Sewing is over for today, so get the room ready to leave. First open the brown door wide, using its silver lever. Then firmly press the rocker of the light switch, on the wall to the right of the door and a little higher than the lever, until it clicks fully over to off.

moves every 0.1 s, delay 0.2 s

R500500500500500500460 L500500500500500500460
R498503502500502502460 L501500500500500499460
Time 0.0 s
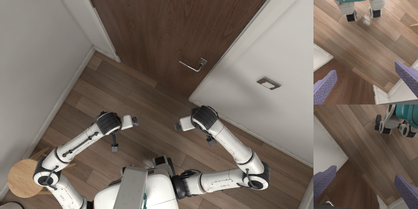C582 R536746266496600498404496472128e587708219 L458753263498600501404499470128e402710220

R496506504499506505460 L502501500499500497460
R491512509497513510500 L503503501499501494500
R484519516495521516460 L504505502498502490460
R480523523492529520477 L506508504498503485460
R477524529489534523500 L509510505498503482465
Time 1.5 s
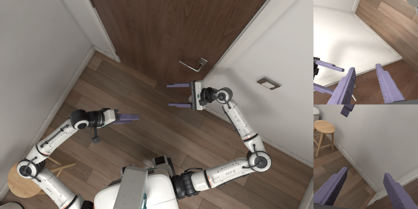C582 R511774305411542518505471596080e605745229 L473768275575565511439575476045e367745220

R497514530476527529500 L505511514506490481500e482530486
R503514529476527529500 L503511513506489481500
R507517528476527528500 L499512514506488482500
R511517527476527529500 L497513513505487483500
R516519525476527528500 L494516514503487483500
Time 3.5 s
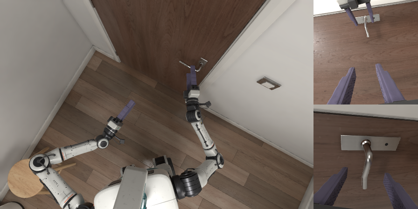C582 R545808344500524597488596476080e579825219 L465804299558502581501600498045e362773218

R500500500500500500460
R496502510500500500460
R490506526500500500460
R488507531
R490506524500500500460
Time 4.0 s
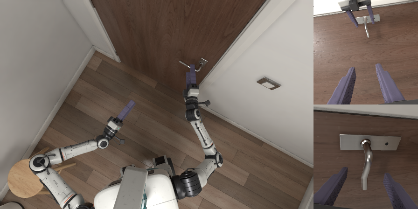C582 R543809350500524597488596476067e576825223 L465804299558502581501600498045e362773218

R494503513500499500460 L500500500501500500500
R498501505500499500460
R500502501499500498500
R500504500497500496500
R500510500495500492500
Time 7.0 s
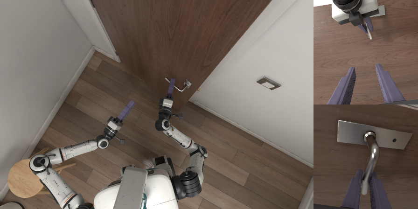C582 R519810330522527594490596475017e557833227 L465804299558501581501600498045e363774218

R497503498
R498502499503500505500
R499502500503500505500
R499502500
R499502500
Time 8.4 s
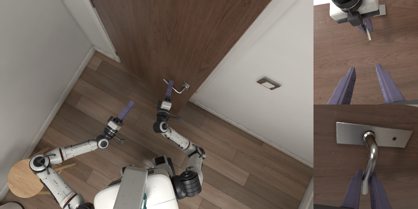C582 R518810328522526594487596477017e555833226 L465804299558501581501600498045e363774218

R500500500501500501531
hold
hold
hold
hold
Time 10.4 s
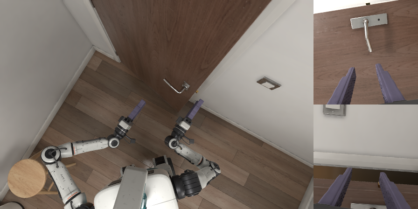C582 R563800300559500581494600505060e584824202 L484806301558501581501600498045e380778231

R555471504509500494500 L546505513e545506517
R555469500508500495500 L545505515e545504515
R554467498507500494500 L545504517e545505511
R553467496506499493500 L541503519e542505507
R552468494505498493500e493493460 L535501520e537503504
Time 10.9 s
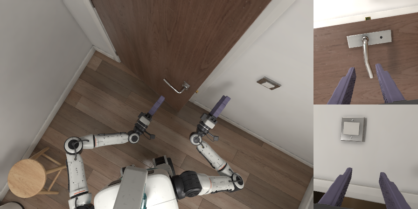C582 R594784303558480579504597522060e601803188 L510809308558501581501600499045e405783240

R548473493502497494500e481511463 L527502519e531503502
R540478495500496495500e481514473 L520501517
R530484497499495496500e487510484 L513500513
R520490498499496497500e492506491 L508500509
R511495499e496503496 L504500506
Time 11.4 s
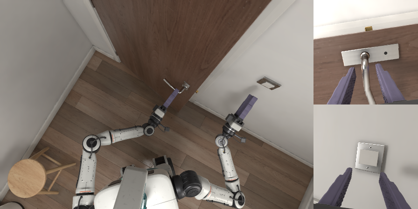C582 R618769301550470581513595527060e595804172 L526809318558501581501600499045e421784241

R504498499
R501500499500500500500
hold
hold
L500500500500500500468
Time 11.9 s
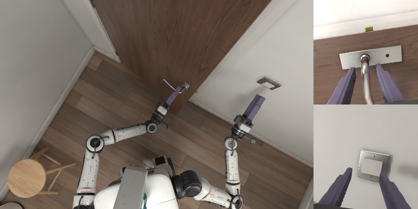C582 R622767300546470583514595527060e594805171 L528810320558501581501600498045e422784241

L500500499
hold
hold
hold
hold
L500499500
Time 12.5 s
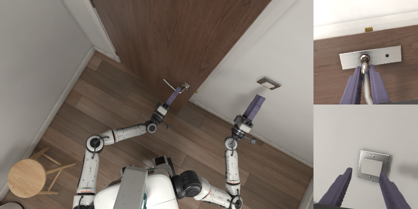C582 R623767300547470583514595527060e594805171 L528810319558501581500600498016e422784241

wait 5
L499499499
L496499496
L492499492
L487498488500501499500
L483498484
L477498480500501499500e472497499
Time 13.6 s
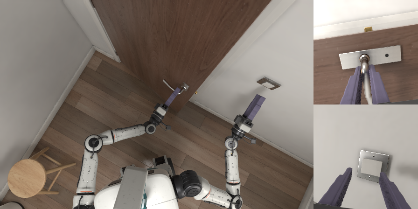C582 R623767300547470583514595527060e594805171 L525810317559502581500600498016e417784241

L471498476500502499500e465495497
L465498472500502499500e459497493
L460498471501501499500e456498490
L458498471501501499500e455497486
R500499500 L457498472500501499500e455497482
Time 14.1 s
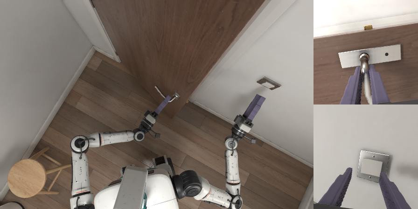C582 R623767300546470583514595527060e594805171 L510810304562502579500600497016e397782238

L457499474500501499500e456496479
L456498476500501499500e456496475
L453497477e455495470
L451497478500500499500e456494465
L450497480e458493460
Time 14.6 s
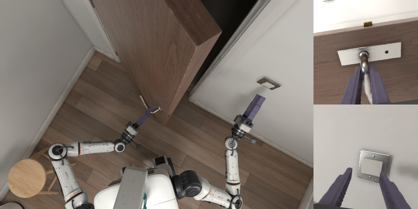C582 R623767300546470583514595527060e594805171 L485810289564502576500600497016e371779225

L450497481e462493456
L449498482e464493451
L449497484501498499500e468492447
L448497486e473490445
L448496488500497499500
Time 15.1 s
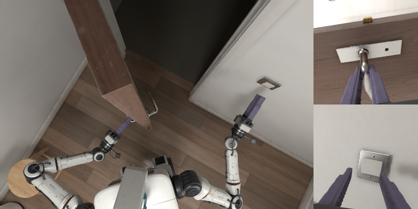C582 R623767300546470583514595527060e594805171 L458810277565502576500600498016e350774199

L448496490e484495441
L447496491500497499500e490493445
L446496493501496499500
L445496495501495498500
L445498497500495498500
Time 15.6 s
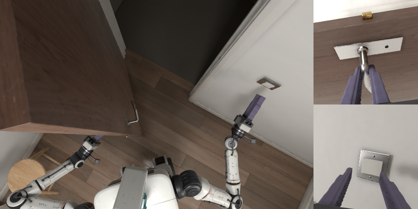C582 R622767300546470583514595527060e595805171 L429810271563502578499600498016e342769169

L443499499500494499500
L443499501500494499500
L443499503500494499500
L444499506500494499500
L443499508500493499500
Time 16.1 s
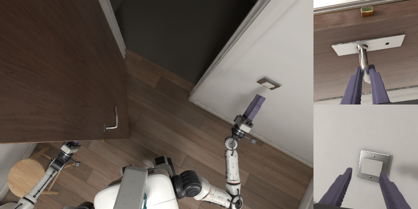C582 R623767300546470583514595527060e595805171 L399810269557502582500600498016e343767152

L443499510500492499500
L443499512500492499507
L443499514500492499500
L443500516499492500500
L444501518499491500500
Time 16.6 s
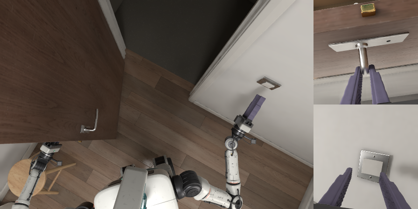C582 R623767300547470583514595527060e595805171 L369810272547501588501600499016e343766151

L444501520499491499500
L446501522499491499500
L447500524499490500500
L450500525499490500500
L453500525499491500500
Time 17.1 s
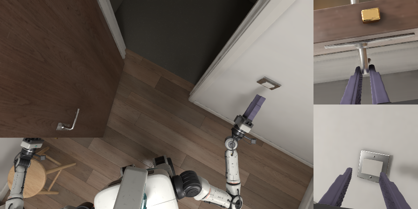C582 R622767300547470583514595527060e595805171 L339810280534500594501600499016e342767161

L458500526499492500500
L463499525499492500500
L470499523500493499500
L477499520500494499500
L483499517500496500500
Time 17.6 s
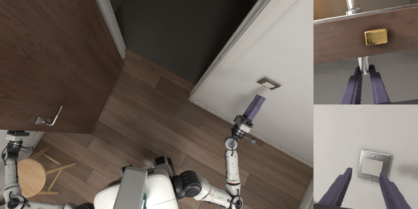C582 R622767300547470583514595527060e595805171 L315810291520501598501600498016e343771176

L489499514500497500500
L494499511
L499499508
hold
L503499506
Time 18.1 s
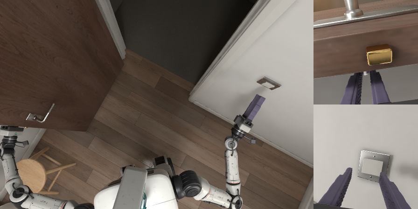C582 R622767300547470583514595527060e595805171 L306810296514501599501600499016e345774183

hold
hold
L501500500500500500500
hold
hold
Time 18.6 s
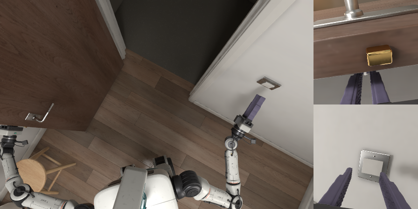C582 R622767300547470583514595527060e595805171 L306810296514500599501600499016e345774183

hold
R501499502500500500460 L500500501499500500540
R502497504500500500460 L500500501499500500540
R504496505500500500460 L500500501500500500540
R505495506 L500500500500500500540
R505495507 L500500494499500500540
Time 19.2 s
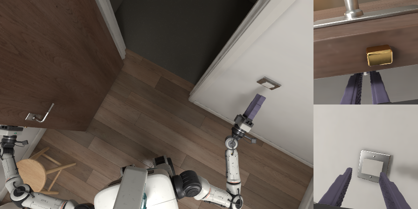C582 R623766301547470583514595527060e596804172 L306810296514501599501600499022e345774183

R505495507500500500461 L500499485499500499525
R505494507 L497500470
R505494507 L494500458
R505494507 L492500450
R505495508 L491500448
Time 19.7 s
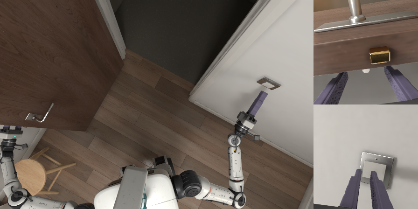C582 R626763305546469583514595527006e599802177 L305809287514501599502600499080e343771172

R505495507 L491500451
R504496506 L493500457
R503498504 L495500468
R502499503 L498500481
L500500492
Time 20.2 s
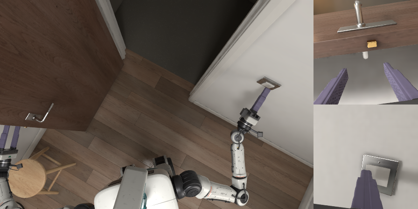C582 R628760309546469583514595527000e601800180 L300809261513501599502600498080e343768155

L500500498
hold
hold
L500500500
R501500502
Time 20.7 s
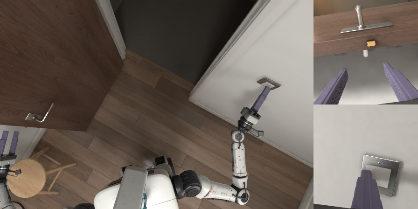C582 R629760309546469583514595527000e601800181 L300809258514501599502600499080e343768154

R502500504
R503500505
R503499505
R502499505
R502500505
R502501506
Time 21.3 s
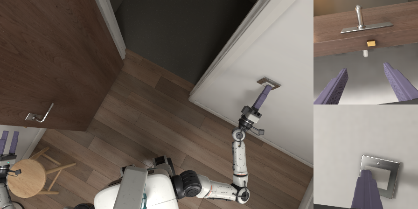C582 R630760312546469583515595527000e602799183 L300809258514501599502600499080e343768154

R503500506
R504500508
R500501501
hold
hold
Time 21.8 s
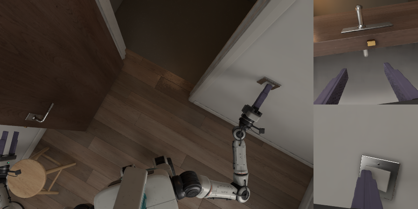C582 R630760312547469583515595527000e602800183 L300809257514501599502600499080e343768154

hold
R501501502
hold
R498501498500500500540
R494501489500500500540
R488503478500500500540
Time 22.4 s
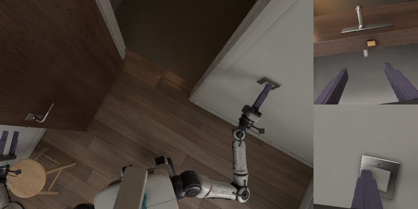C582 R630760312547469583515595527000e602800183 L300809258514501599502600499080e343768154

R484506469500500500540
R483509467500500500540e476517469
R485510471500500500540e473520473
R487509478500500500540e477516479
R491507486501500500531e484510486
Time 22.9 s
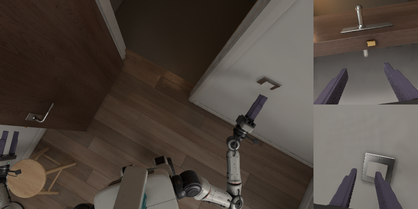C582 R622764297547470583514595527059e592806169 L300809258514501599502600499080e343768154

R495505492e490506492
Re495503496
hold
hold
hold
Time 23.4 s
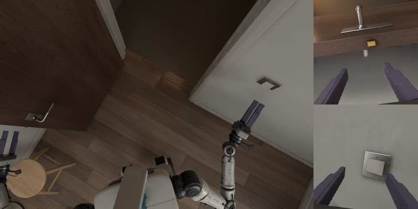C582 R620766293547469583514595527090e587809165 L300809258514501599502600499080e343768154

R500500500
hold
hold
hold
hold
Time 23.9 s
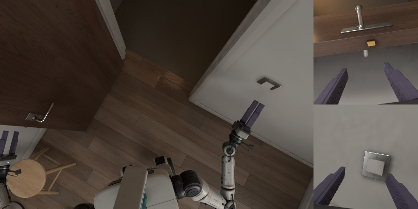C582 R620766293547469583514595527090e587809165 L300809258514501599502600499080e343768154

hold
hold
hold
hold
hold
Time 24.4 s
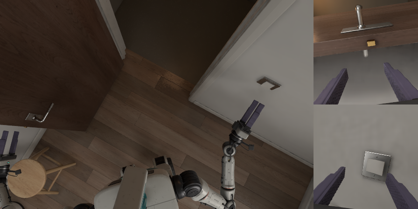C582 R620766293547469583514595527090e587809165 L300809258514501599502600499080e343768154

done
